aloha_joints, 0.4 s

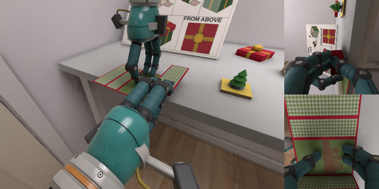R joints 118 28 -100 88 100 -65 103, 465 46 17, 1 0 -100, 93 -37 1, 40, tips 0 -29 145, 12 28 146, -12 28 146. L joints 1 17 -48 127 -75 -29 68, 362 1 39, 93 -38 0, 0 0 -100, 0, tips 0 5 145, 12 -7 146, -12 -7 147. Torso joints 424. Base. Head 8 38. Camera 187 12 169, 78 11 -62, 14 -99 0
[0.015, 0.304, -0.841, 2.212, -1.304, -0.514, 1.182, 0.00, 0.000, 0.005, 0.145, 0.012, -0.007, 0.146, -0.012, -0.007, 0.147, 2.057, 0.482, -1.753, 1.528, 1.748, -1.142, 1.802, 0.31, 0.000, -0.029, 0.145, 0.012, 0.028, 0.146, -0.012, 0.028, 0.146, 0.424, 0.000, 0.000, 0.000, 0.138, 0.663]

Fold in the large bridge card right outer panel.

[0.015, 0.293, -0.849, 2.208, -1.310, -0.518, 1.175, 0.00, 0.000, -0.008, 0.138, 0.012, 0.003, 0.142, -0.012, 0.006, 0.142, 2.053, 0.480, -1.754, 1.522, 1.751, -1.143, 1.797, 0.32, 0.000, -0.029, 0.145, 0.012, 0.031, 0.147, -0.012, 0.029, 0.147, 0.424, 0.000, 0.000, 0.000, 0.135, 0.662]
